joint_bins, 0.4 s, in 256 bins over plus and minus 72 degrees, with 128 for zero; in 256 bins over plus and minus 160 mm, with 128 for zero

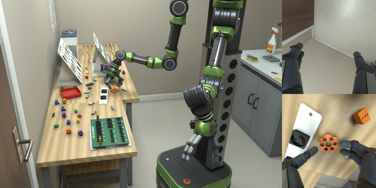R joints 30 0 102 27 -75 135, 475 -392 829, -3 0 -100, -97 -25 3, 52, tips 0 -35 135, 12 34 136, -12 34 135. L joints 41 37 76 -30 -114 -46, 532 686 991, 33 34 -88, -94 6 -33, 126, tips 0 75 145, 12 -74 147, -12 -74 147. Torso joints 651. Base. Camera 1099 1331 1654, -39 -81 -43, -90 43 1

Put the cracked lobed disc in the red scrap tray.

128 128 127 128 129 128 82 128 131 126 128 126 127 128 126 126 128 128 128 128 128 128 255 128 128 128 128 128 128 128 128 128 128 128 128 128
